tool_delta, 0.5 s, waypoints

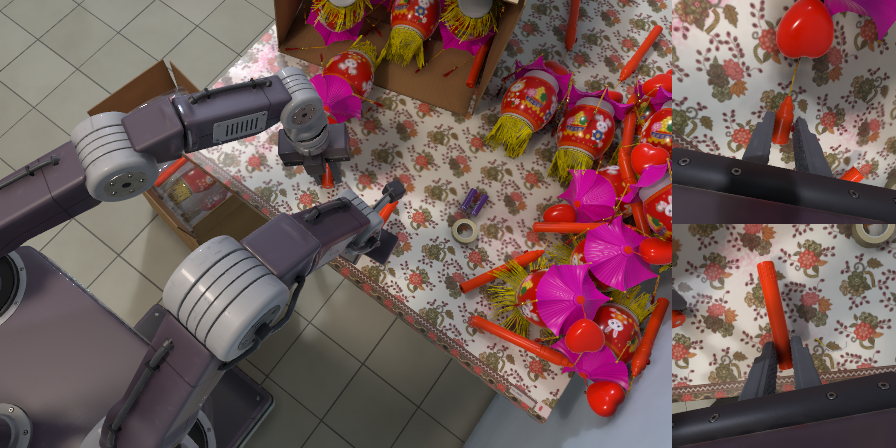R 84 954 323, 16 96 22, 85 -3 -52, 18. L 16 960 453, 20 98 0, 98 -20 1, 24. Camera 1742, 3 94 35, 100 -3 0

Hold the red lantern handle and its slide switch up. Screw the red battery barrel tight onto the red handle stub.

R481457476504505437493 L515489478504502487490
